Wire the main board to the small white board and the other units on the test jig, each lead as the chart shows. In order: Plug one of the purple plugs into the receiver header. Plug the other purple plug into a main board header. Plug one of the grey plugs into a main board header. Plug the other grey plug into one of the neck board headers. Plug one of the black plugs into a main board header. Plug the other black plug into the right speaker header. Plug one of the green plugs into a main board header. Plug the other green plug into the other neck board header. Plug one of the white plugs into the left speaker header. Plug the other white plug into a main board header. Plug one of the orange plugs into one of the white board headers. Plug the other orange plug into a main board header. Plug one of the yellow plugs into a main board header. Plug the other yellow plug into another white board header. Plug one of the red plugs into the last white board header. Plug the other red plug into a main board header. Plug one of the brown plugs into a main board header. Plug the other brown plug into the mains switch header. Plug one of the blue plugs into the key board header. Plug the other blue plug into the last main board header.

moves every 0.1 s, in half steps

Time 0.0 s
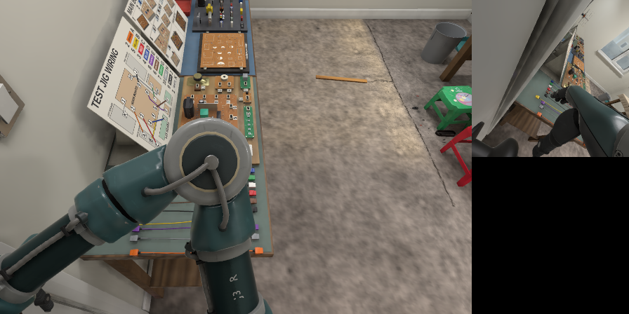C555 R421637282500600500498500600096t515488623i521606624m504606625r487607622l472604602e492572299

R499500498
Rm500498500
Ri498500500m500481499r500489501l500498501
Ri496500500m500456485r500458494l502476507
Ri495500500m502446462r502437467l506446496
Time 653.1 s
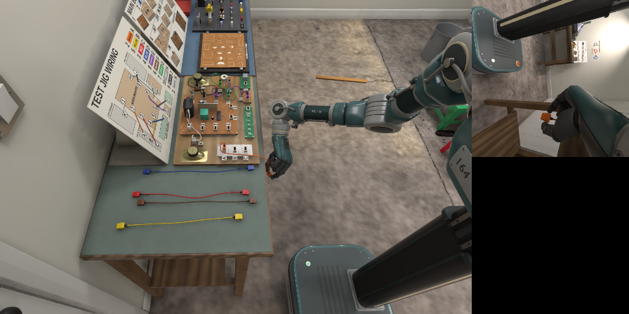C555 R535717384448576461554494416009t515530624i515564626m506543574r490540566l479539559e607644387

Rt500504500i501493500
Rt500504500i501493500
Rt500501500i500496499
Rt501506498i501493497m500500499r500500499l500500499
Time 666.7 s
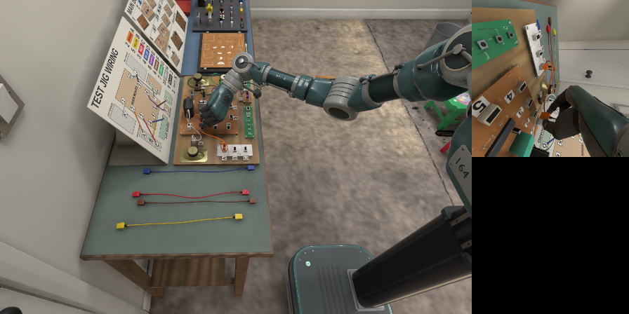C555 R475678410425566500499499400003t515534624i516560625m506545563r490542556l478542551e578636393

R503504498499496503500
R503504498499496503500
R503504498500496500500
R503504498500496500500
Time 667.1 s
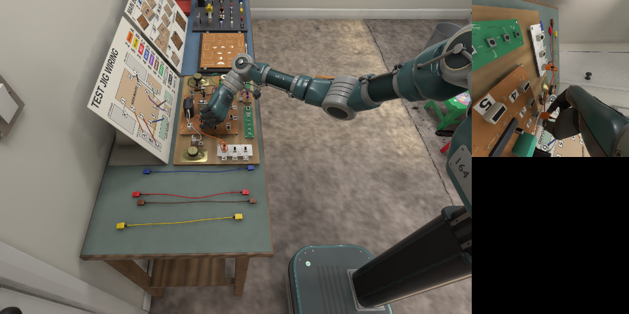C555 R475679410424565498502499400003t515534624i516560625m506545563r490542556l478542551e577636393

R503504498499496503500
R502506499499496503500
R502504499
R502500499500498500500
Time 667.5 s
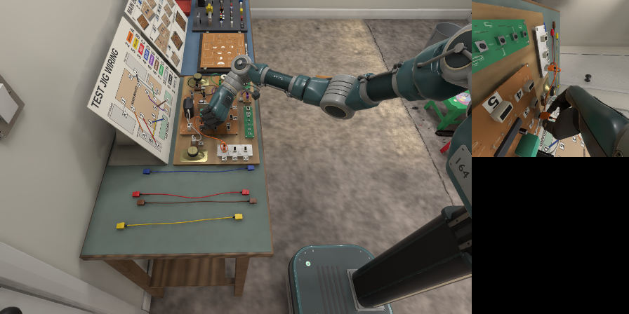C555 R475680410423564495504498400003t515534624i516560625m506545563r490542556l478542551e576635393

hold
hold
hold
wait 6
R503500498498502504500
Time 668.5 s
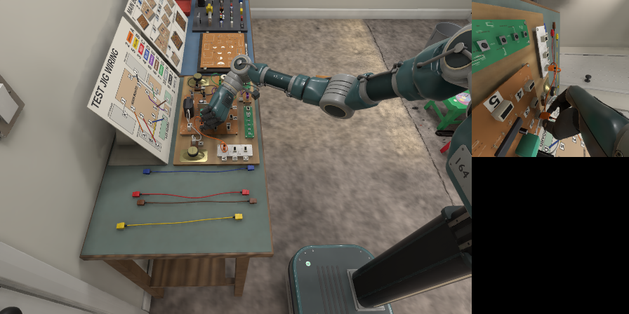C555 R475680410423564495505498400003t515534624i516560625m506545563r490542556l478542551e575635394

R503502498499502505500
hold
hold
R501500497
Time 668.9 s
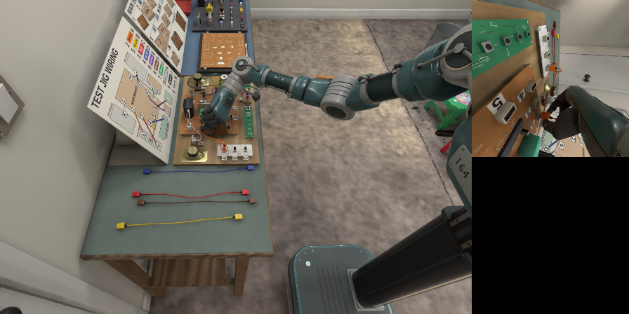C555 R475681410422562495504497400003t515534624i516560625m506545563r490542556l478542551e576635393

R501502497
hold
R503502498
hold
